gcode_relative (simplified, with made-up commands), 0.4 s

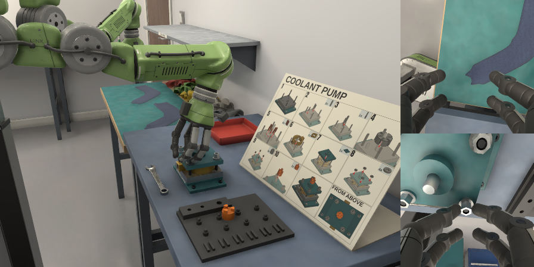R 439 -106 95, -35 -15 -93, 40 -92 0, 12, tips 18 -14 147, 18 14 147, -18 14 147, -18 -14 147. L 296 561 171, 0 0 -100, 92 39 0, 55, tips 19 35 146, 18 -36 146, -18 -35 147, -18 35 146. Base. Camera 369 -899 481, 13 92 -38, 99 -14 -1

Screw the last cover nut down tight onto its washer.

T1 G91 G1 X-0.3 Y8.3 Z-0.9 A0.4 B-0.4 C-31.1 S0.0
T1 M100 (thumb) 0.0 7.4 -4.0
T1 M100 (index) 0.0 -11.0 -5.2
T1 M100 (middle) 0.0 -11.0 -5.4
T1 M100 (ring) 0.0 11.1 -5.4
T2 G91 G1 X-0.2 Y0.3 Z-0.1
